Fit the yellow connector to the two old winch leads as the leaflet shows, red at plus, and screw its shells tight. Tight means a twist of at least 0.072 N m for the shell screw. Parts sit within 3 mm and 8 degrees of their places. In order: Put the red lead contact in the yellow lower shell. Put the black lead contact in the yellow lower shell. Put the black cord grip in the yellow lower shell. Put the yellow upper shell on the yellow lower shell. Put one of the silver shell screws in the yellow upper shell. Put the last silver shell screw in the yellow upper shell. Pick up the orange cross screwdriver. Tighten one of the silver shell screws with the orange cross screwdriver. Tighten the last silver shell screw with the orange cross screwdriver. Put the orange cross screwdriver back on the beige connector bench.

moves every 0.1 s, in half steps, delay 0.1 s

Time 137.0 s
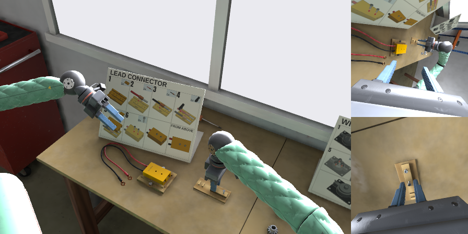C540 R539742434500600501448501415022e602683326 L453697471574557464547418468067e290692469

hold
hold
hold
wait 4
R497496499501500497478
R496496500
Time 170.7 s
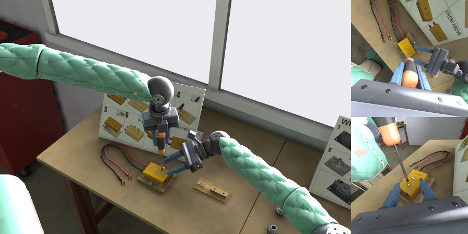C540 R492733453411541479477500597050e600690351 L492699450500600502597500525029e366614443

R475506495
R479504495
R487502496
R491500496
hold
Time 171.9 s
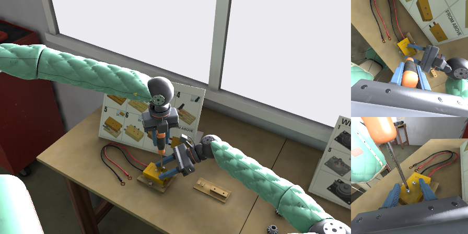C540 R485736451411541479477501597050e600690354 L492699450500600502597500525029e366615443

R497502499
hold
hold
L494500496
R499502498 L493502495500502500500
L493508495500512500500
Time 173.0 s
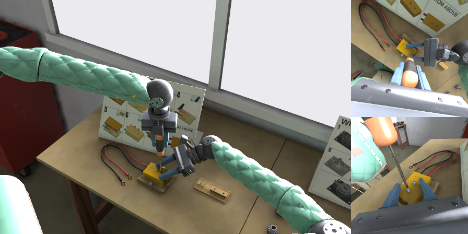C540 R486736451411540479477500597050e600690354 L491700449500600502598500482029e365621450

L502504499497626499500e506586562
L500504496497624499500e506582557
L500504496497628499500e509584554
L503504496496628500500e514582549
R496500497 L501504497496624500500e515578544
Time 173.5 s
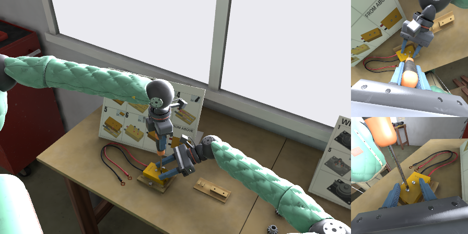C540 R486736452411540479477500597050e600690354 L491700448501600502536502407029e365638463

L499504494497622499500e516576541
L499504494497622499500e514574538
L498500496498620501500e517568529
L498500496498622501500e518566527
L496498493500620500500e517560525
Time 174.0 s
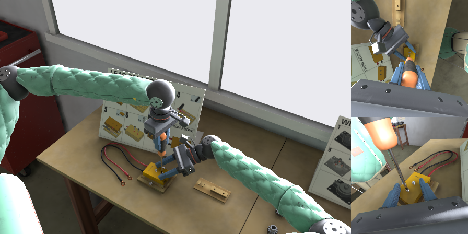C540 R486736452411540479477500597050e600690354 L491701448501600499434500424029e368654471

L495498498497620499500e518560522
R496502497 L495498498497618499500e519560520
L496498496498620501500e520560517
L496500496500620500500e523554515
L496500497498620501500e522554513
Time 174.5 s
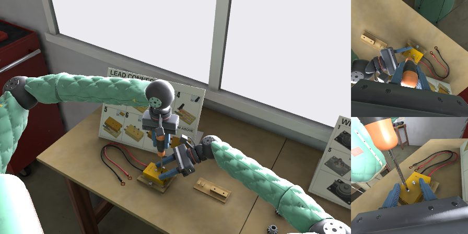C540 R485736452411540479477500597050e600690354 L490701448500600499405500531029e370667476

L495500498498620501500e521552512
L496500497498600501500
L496500497498554501500
R499500498 L496500497498516501500
hold
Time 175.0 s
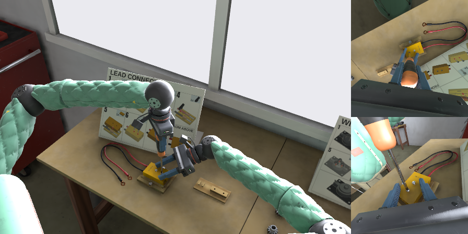C540 R485736451411540479477500597050e600690354 L490701449499600500463500593029e373676478

hold
R496502497 L498492496498488501500e502476495
L498486496498470501500e495446487
L501484497498434501500e494440483
L501490497500400500500e496452484
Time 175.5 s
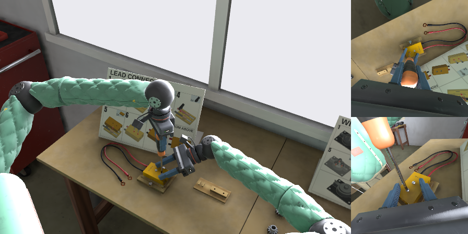C540 R486736452411540479477501597050e600689354 L490700449498600499456500590029e371670477

L502496499500384500500e499460485
L501498502500380500500e496458484
L503496501500380500500e497458481
L501494497502382499500e497458481
L499496498502380499500e496456479
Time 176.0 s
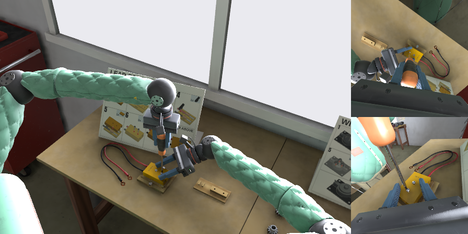C540 R485736451411540479477500597050e600690354 L491700448499600498401499514029e369657472

R497500499 L499496503500380500500e496452479
L499496503500386500500e498456479
R497502499 L497494504500390500500
L496496500502394499500e502478486
L496496500502388499500e501472484
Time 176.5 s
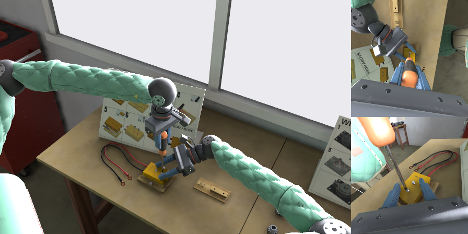C540 R486736452411540479477501597050e600690354 L492700448501600498437499423029e367644466

L496498504500382500500e503460474
L497494504500376500500e504446464
L495496498502374499500e506444459
L492494497502374499500e508440453
L493496499500376500500e511440450
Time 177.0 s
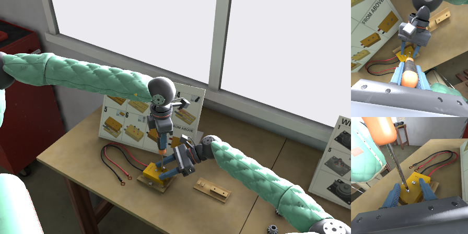C540 R486736452411540479477500597050e600690354 L492700449501600500537500407029e365631458

L495496498500376500500
L495496498500372500500
L493496495502372499500
L494496496500376500500e530440431
L495498494500378500500
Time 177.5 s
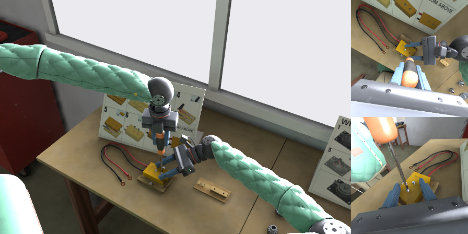C540 R486736452411540479477500597050e600690354 L492700449500600501599500483029e367613442

L496498496500388500500
L498498496501430502500
L496496500500472500500
R497500499
R497502499
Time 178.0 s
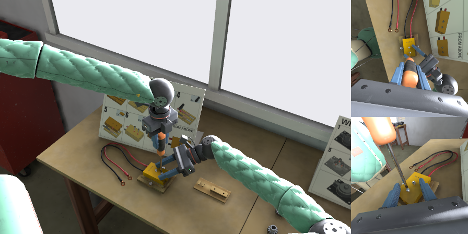C540 R486736451411540479477500597050e600690354 L491700449499600501577500564029e371602427

L499498498500504500500
L501504497500514500500
L504510498500532500500
L500508500500570500500
L497502499500604500500
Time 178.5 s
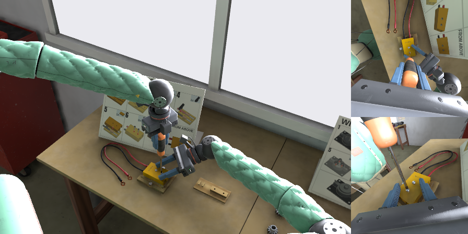C540 R486736451411540479477500597050e600690354 L491701449499600501583500556029e371604430

L497500499500622500500e486572583
L497500499500624500500e492574578
R498500496 L497498499500626500500e494578577
L500498500498626501500e498582575
L497500499498624501500e503580568
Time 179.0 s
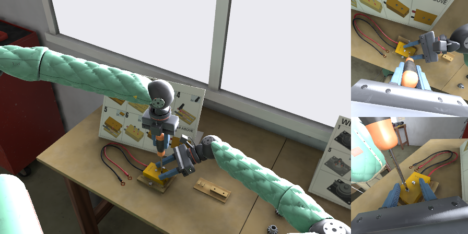C540 R486736452411540479477500597050e600690354 L492701449501600502590500457029e366619448

L499500498498624501500e506580562
R496502497 L498500496500626500500e508580556
L497500495500626500500e513578552
L497500495500626500500e513576547
L498500496498624501500e516572541
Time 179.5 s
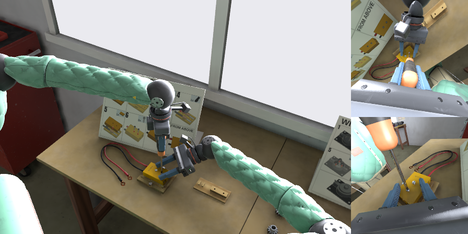C540 R486736451411540479477500597050e600690354 L491701448502600501500501400029e365637462

L496500497498622501500e517572538
L496500497498620501500e517570534
L497500499498620501500e518568531
L497500499498620501500e521564528
R496500497 L496500496500618500500e520562526
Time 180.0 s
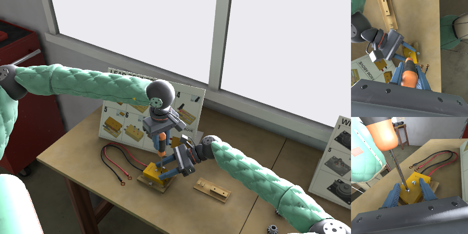C540 R486736452411540479477500597050e600690354 L491701448501600499417500444029e367653471

L497500495500618500500e520560521
L496500496500620500500e521558519
R499502498 L497500499498620501500e521558519
L496502500498620501500e520556517
L496500497501620502500e521552514
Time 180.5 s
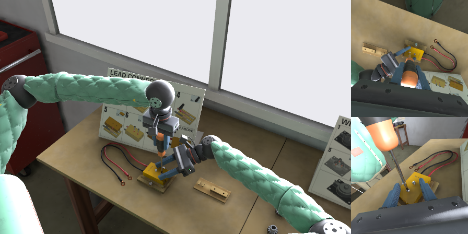C540 R486736451411540479477500597050e600690354 L490701449500600499416500554029e370666476

L498496496501582502500e513518504
L498486496501526502500e502470490
L496484497500462500500e494444483
L496486496502414499500e493446481
R496500497 L498494501500388500500e495454482
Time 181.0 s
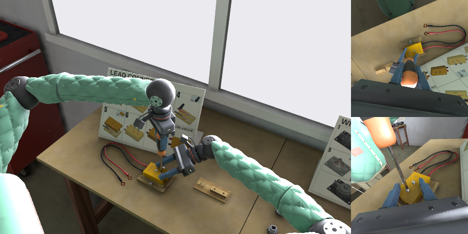C540 R486736452411540479477500597050e600690354 L490700449498600499450500587029e370664475

L500496500500382500500e498460483
L501494502500380500500e497456481
R496502497 L499496498502382499500e498454479
R496502497 L498496501500382500500e497454477
L496496500499392498500e498460479
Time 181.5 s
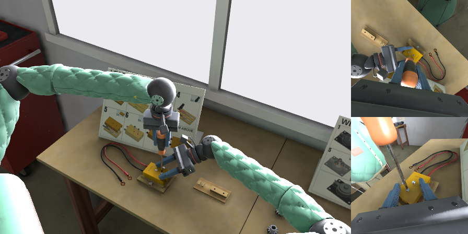C540 R486736452411540479477500597050e600690354 L490700449499600498400499500029e367650470

L496496502499394498500e501472484
L496496497502390499500e504476485
L496496500500382500500e507466479
L497496499500378500500e506450468
L498494501500374500500e508444462
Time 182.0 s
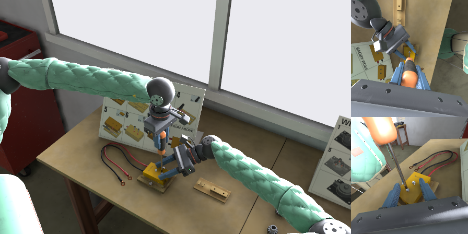C540 R486736452411540479477500597050e600690354 L491700448501600499445500417029e365640464

L496496497502374499500e511442459
L495496498502376499500e512442456
L496496500500376500500e517442449
L496496497500372500500e522440442
L496496497500376500500e526442440
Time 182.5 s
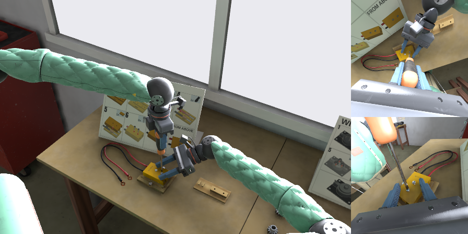C540 R486736451411540479477500597050e600690354 L491700449502600501552500414029e365622451

L495496498500372500500e528438435
L495496498500376500500
L495496498500376500500
L498496496501376502500
R497500499 L500498496501378502500e553450415
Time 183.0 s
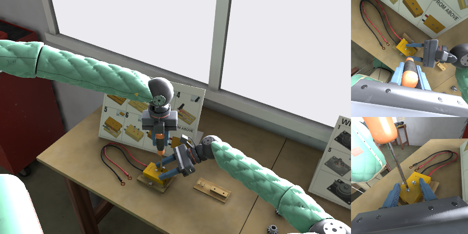C540 R486736451411540479477500597050e600690354 L491700449500600501600500509029e369605433

L497498495502416499500
R496502497 L496496497502462499500
hold
R496502500
hold
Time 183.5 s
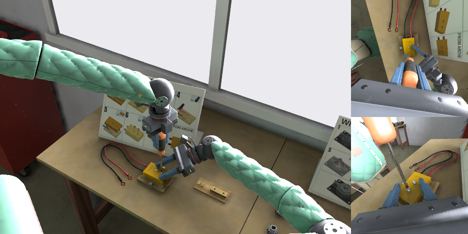C540 R486736451411540479477500597050e600690354 L491700449499600502577500564029e375597419

L498496496
hold
L497496495
hold
hold
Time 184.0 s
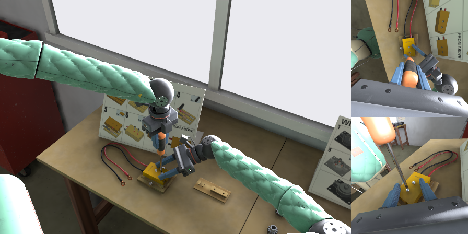C540 R486736452411540479477500597050e600690354 L491700449499600502577500564029e375597419

hold
L499506498500510500500
L499512498500528500500
L497510499500568500500
L496502497500604500500
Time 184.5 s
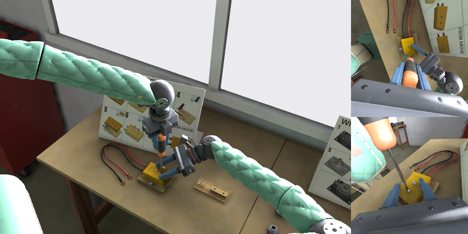C540 R486736451411540479477500597050e600690354 L491701449499600502585500553029e375598421

L498500501498622501500
L497500499498626501500e483576596
L496500502497624499500e486576588
R498500496 L496500497499626498500e490578583
L500500500498626501500e496584581
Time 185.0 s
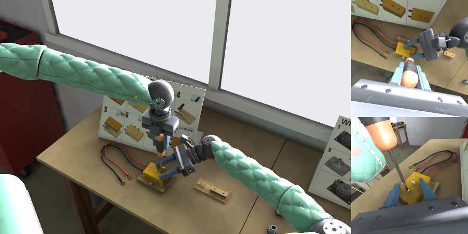C540 R486736452411540479477500597050e600690354 L492701448501600502586500449029e367613442

L500500500498624501500e503584572
L499500498498626501500e503584568
R496502497 L497500499497624499500e504580561
R496502497 L496500496499626498500e508578556
L498500496498624501500e510578551
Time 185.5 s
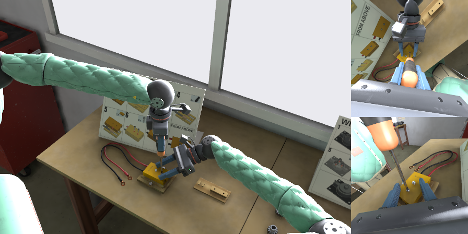C540 R486736451411540479477500597050e600690354 L491701448502600500492500400029e365631458

L498500496498626501500e514578546
L496500497498626501500e517576543
L498500496498622501500e514572538
L497500495498620501500e519568533
L497500495498620501500e522568529
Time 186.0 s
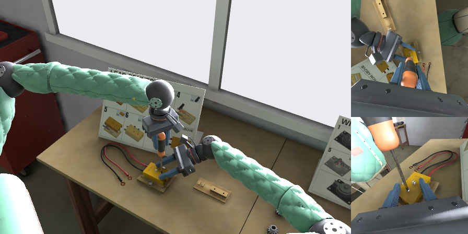C540 R486736452411540479477500597050e600690354 L490702448501600500412501453029e366647468

L499500498496618502500e521564528
R496500497 L497500499496620502500e522564525
L496500496498618501500e521562523
L495500494500620500500e522560521
R497502499 L497502495499618503500e522556518
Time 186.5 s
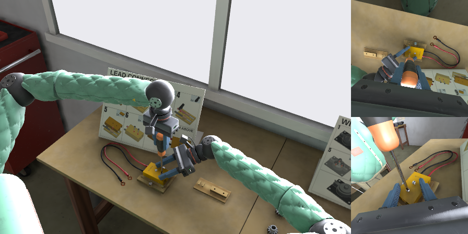C540 R486736451411540479477500597050e600690354 L490702449500600499423500563029e368662474

L496496496499582503500
L496488497499524503500
L498484496499462503500
L499486498499416503500
R496500497 L499494498500390500500e497460486
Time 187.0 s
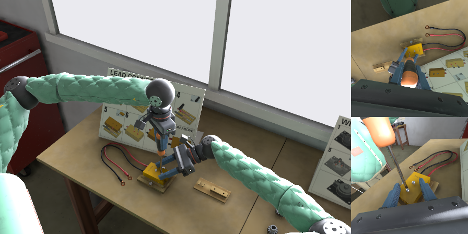C540 R486736452411540479477500597050e600690354 L490700449498600499443500582029e370666476

R496500497 L498498501500380500500e491456482
L498496501500382500500e493456481
R498502496 L499496498502382499500e495458482
L497494499502380499500e496454479
L497496499500380500500e495454478
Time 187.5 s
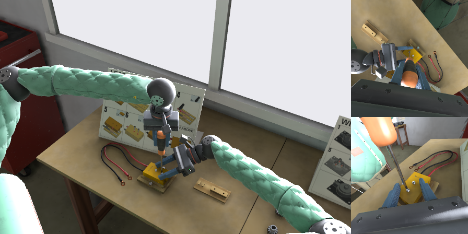C540 R486736452411540479477500597050e600690354 L490700449499600498400499502029e368653471

L494496501499380498500e498452474
R497502499 L496496497502378499500e499450471
L496496497502374499500e503446467
L499496498500376500500e507446465
L497496499500374500500e507442461
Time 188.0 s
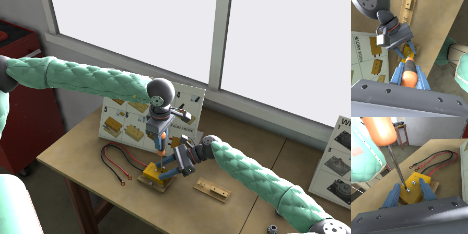C540 R486736451411540479477500597050e600690354 L491700448501600499452500412029e365639463

L497496499500376500500e510442457
L496496496502376499500e513440451
L496494496502374499500e518438446
L496496497500376500500e522440442
R497500499 L497496499500374500500
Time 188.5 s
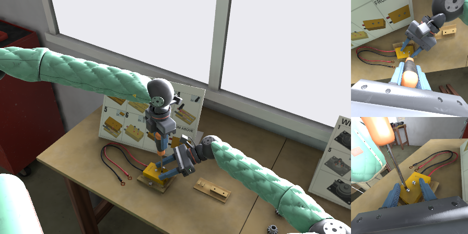C540 R486736451411540479477500597050e600690354 L492700448502600501559500419029e365621450

L497496499500374500500
R496502497 L496496497500376500500
R496502497 L496496497500376500500e544444422
L498496496501374502500
L498496496501390502500
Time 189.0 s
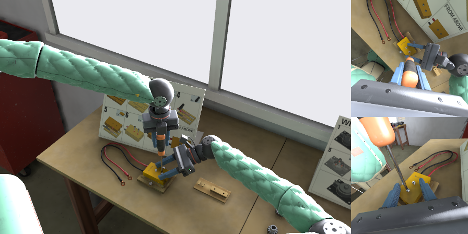C540 R486736452411540479477500597050e600690354 L492700449500600501596500529029e370604431

L497496499500436500500
hold
L496498500500498500500
hold
L496500496502504499500
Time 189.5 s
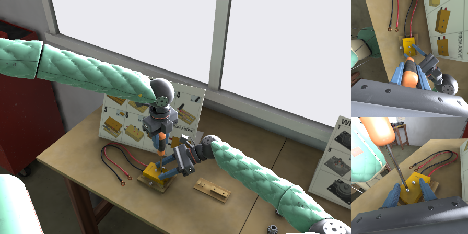C540 R485736452411540479477500597050e600690354 L491700449499600501577500564029e375598420

L496508497502514499500
R496500497 L496514502500534500500
L496508502500574500500
L497502504498608501500
R497502499 L499502503498622501500e483572596
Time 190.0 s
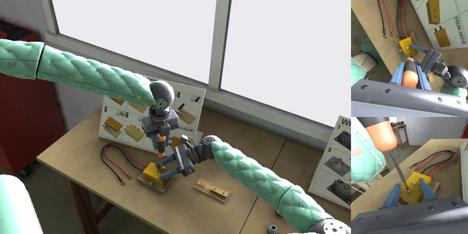C540 R486736451411540479477500597050e600690354 L491702449500600502595500532029e373601426

L501502502498628501500e488576591
L497502499499628498500e488576587
L496502497499626498500e489580584
L496502497499626498500e493584580
L501502497498626501500e500586572
